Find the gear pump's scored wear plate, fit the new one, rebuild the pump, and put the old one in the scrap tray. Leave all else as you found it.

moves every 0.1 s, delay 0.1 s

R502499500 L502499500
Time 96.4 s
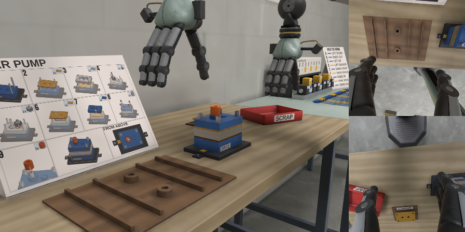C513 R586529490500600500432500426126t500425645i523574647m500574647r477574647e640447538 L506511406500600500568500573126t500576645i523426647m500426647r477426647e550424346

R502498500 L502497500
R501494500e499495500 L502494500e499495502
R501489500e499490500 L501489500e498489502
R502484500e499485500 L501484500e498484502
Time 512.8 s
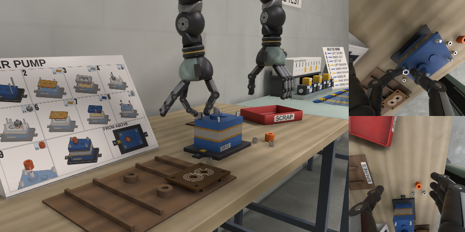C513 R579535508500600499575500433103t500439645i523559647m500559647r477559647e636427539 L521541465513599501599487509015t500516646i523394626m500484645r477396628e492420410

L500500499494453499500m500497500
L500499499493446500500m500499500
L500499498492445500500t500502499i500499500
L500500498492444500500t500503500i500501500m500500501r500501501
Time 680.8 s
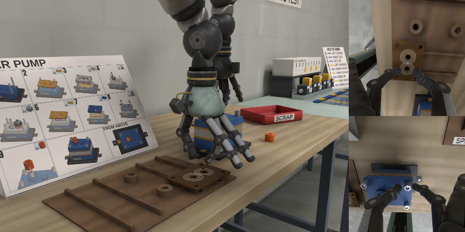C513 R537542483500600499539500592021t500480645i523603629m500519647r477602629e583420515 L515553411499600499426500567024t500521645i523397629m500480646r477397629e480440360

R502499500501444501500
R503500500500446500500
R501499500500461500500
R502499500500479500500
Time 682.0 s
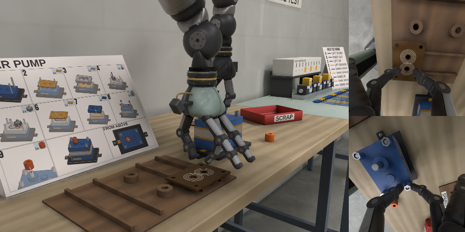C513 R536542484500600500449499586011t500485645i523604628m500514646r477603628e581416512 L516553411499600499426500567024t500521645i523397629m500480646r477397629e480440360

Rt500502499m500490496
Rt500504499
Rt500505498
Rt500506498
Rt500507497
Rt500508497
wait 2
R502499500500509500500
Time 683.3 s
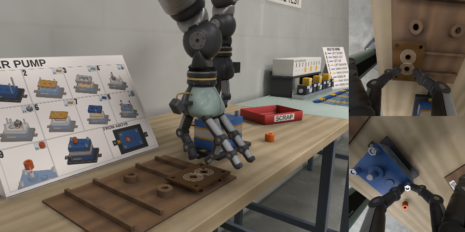C513 R537542484500600500496500600008t500487645i523605627m500514646r477603628e583420515 L516553411499600499426500567024t500521645i523397629m500480646r477397629e480440360

R501499500500556500500
R501499500500554500500
R501499501500555500500
R501499501500555500500
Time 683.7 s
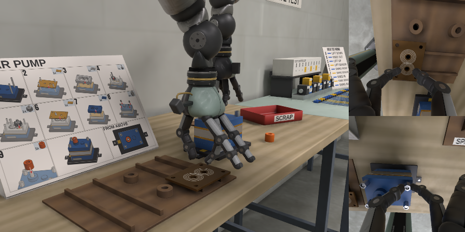C513 R537542483501600500572500569008t500487645i523605627m500513646r477603628e587428518 L516553411499600499426500567024t500521645i523397629m500480646r477397629e480440360

R502499501500555500500
R502499501500554500500t500499500
R502499501500554500500
R502499501500554500500t500501499
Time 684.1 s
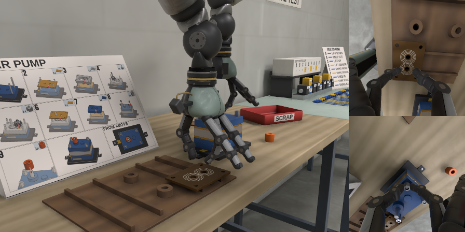C513 R537542483500600499600499493009t500485645i523605627m500512646r477603628e590435520 L516553411499600499426500567024t500521645i523397629m500480646r477397629e480440360

R501499501500556501500t500503499e504513501
R501499501500554500500t500506498
R501499501500555500500t500508498
R501499501500554500500e502506500
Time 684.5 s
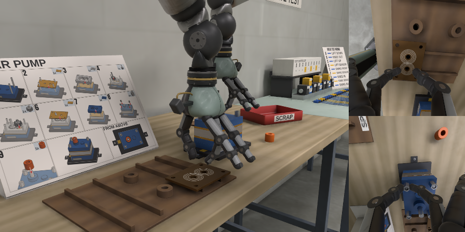C513 R536542483500600499561500421009t500486645i523605627m500512646r477603628e593441521 L516553411499600499426500567024t500521645i523397629m500480646r477397629e480440360

R502498501500554500500e500500500
R503498500500554500500t500502499e498498499
R503499500500555500500e498498499
R503499500500554500500t500502498e498498499
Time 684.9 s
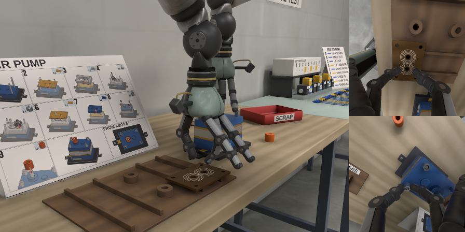C513 R536542483499600500482500402009t500486645i523605627m500513646r477603628e593441521 L515553411499600499426500567024t500521645i523397629m500480646r477397629e480440360

R503499500500555500500t500504498e500500500
R502499500500555500500e500504499
R502499500499555500500t500506497e500500500
R502499500499555500500e500500500
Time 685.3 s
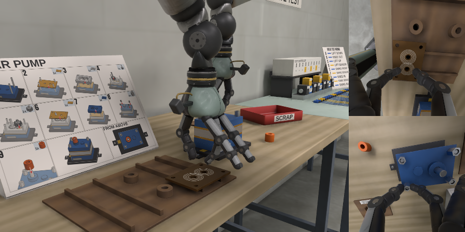C513 R536542484499600500415499448009t500486645i523605627m500513646r477603628e593441521 L516553411499600499426500567024t500521645i523397629m500480646r477397629e480440360

R502499500500552500500e498498499
R502499500500540500500
R502499500500525500500
R503499500500511500500
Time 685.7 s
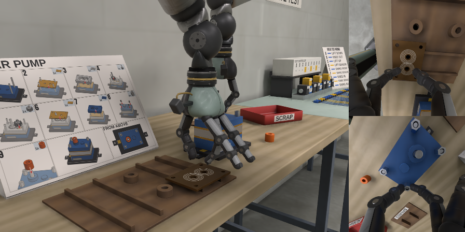C513 R536542484499600500400499505009t500487644i523605627m500513646r477603628e593442521 L516553411499600499426500567024t500521645i523397629m500480646r477397629e480440360

R503499500500503500500
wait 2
Rt500500501m500495498
R502499500500499500500t500499500i500501500m500499500
Rm500501500
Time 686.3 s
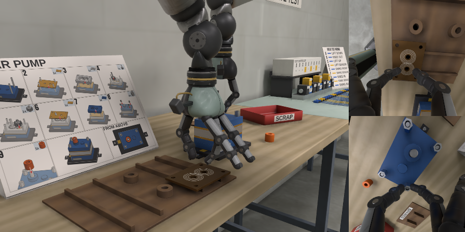C513 R536542484499600500400499508010t500486645i523605627m500514646r477603628e593442521 L515553411499600499426500567024t500521645i523397629m500480646r477397629e480440360

R502500500500498500500
R502500500500494500500t500499500i500499501m500501500
R501499500500486500500t500498500i500498503
R501499500500469500500t500496500m500503500e495488499
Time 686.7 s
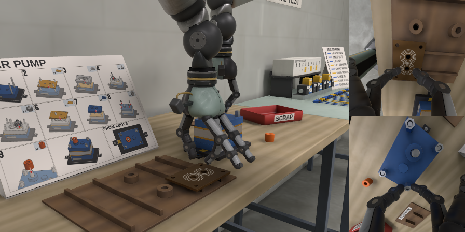C513 R536542484500600500400500501013t500485644i523605627m500516647r477603628e593442521 L516553411499600499426500567024t500521645i523397629m500480646r477397629e480440360

R501499500500453500500i500501500
R500499500500446500500
R501499500500444500500t500497500i500501499
R501499500500444501500r500500501e493484497
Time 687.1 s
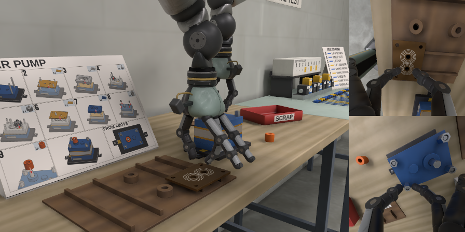C513 R536542484500600500423500436019t500482644i523604628m500518647r477603628e590436520 L516553411499600499426500567024t500521645i523397629m500480646r477397629e480440360

R501499500500444501500i500499501
R501499500500444500500
R501499500500444500500i500499501
R500499500500445500500e492483493
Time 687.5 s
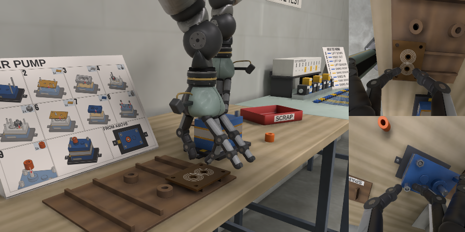C513 R536542483499600500497500400021t500480645i523603629m500519647r477602630e587429518 L516553411499600499426500567024t500521645i523397629m500480646r477397629e480440360

R500499500500444500500
R501499501500444500500
R501499500500444501500
R501499500500445501500e495491495
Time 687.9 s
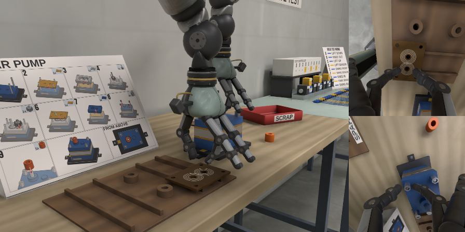C513 R536542483500600499574500433021t500480645i523603629m500519647r477601630e584422515 L516553411499600499426500567024t500521645i523397629m500480646r477397629e480440360

R502499500500445500500e496495496
R502500499500444500500e497499497
R502500499500444500500e501504502
R501499499500444501500
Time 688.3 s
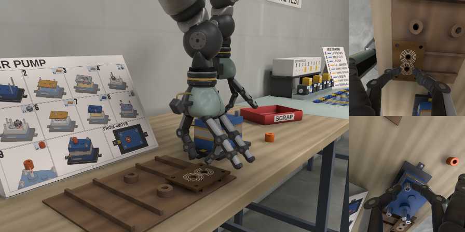C513 R536542483500600499599500511021t500480645i523603629m500519647r477601630e583421515 L516553411499600499426500567024t500521645i523397629m500480646r477397629e480440360

R502499499500444501500e500500500
R502498499500444500500e500503500
R503499500500445500500e499500499
R502499500500444501500e499499499
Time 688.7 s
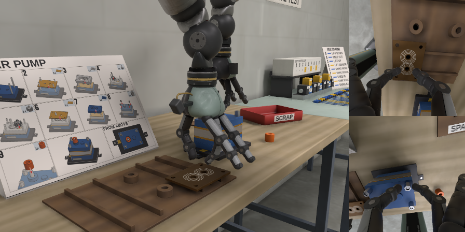C513 R536542483501600499557500582021t500480645i523603629m500519647r477601630e583420514 L516553411499600499426500567024t500521645i523397629m500480646r477397629e480440360

R502499500500445501500
R503499500501444500500
R502499500501448500500
R502499500500462500500
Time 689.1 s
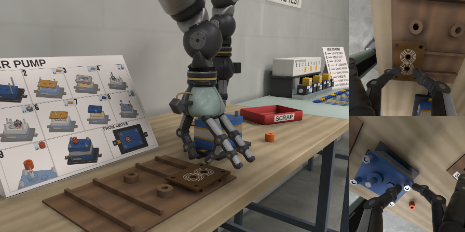C513 R537542484500600501476499597021t500480645i523603629m500519647r477601630e580415511 L516553411499600499426500567024t500521645i523397629m500480646r477397629e480440360

R502499500500478500500
R502499500500491500500
hold
hold
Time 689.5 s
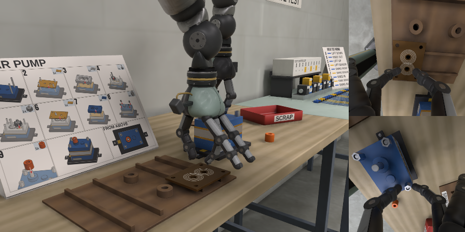C513 R536542484500600501449499586021t500480645i523603629m500519647r477601630e579414510 L516553411499600499426500567024t500521645i523397629m500480646r477397629e480440360

hold
Rt500507501i500500499m500496501r500503497
Rm500490497
Rt500506500i500501499r500503497
Rm500490497r500503497
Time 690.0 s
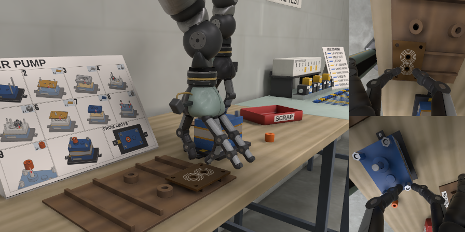C513 R536542484500600501449499586012t500485645i523602629m500515646r477602630e579414510 L516553411499600499426500567024t500521645i523397629m500480646r477397629e480440360

Rm500490496
Rt500503499
Rt500504499
Rt500505499
Rt500506498r500503497
Rt500506498
Rt500506498
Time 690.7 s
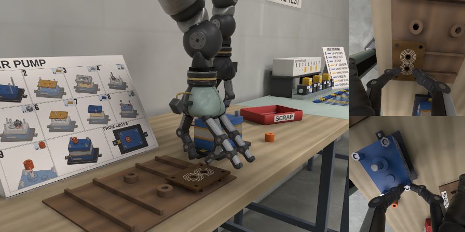C513 R536542484500600501449500586009t500487645i523604628m500514646r477602630e579414510 L516553411499600499426500567024t500521645i523397629m500480646r477397629e480440360

hold
R502499500500502500500
R501499500499509500500
R501499500499519501500
R501499500500535501500
R500499499500549500500
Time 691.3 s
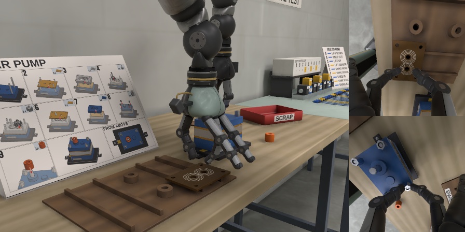C513 R536542484500600500469500595009t500487645i523604628m500514646r477602629e581416513 L516553411499600499426500567024t500521645i523397629m500480646r477397629e480440360

R500499500500554500500
R500499500500555500500
R500499500500556500500
R501499500500556500500
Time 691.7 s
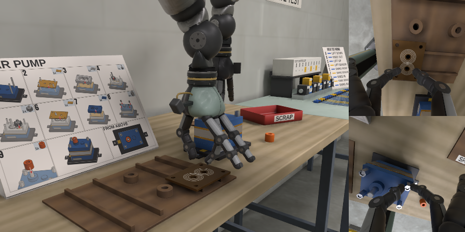C513 R536542483500600500548500588009t500487645i523604628m500514646r477602629e585424517 L516553411499600499426500567024t500521645i523397629m500480646r477397629e480440360

R501499500500556500500
R501500500500555500500
R501500500499556500500
R501499500499555500500
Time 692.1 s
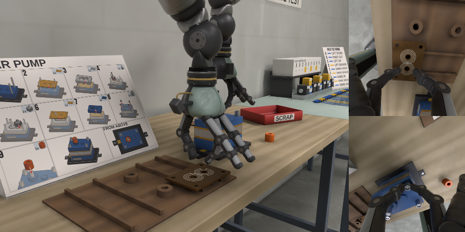C513 R536542483500600499598500521009t500487645i523604628m500514646r477603629e589432519 L516553411499600499426500567024t500521645i523397629m500480646r477397629e480440360

R502499501500555500500e504512502
R502500501500555500500
R502500500500556499500
R502499500500555499500
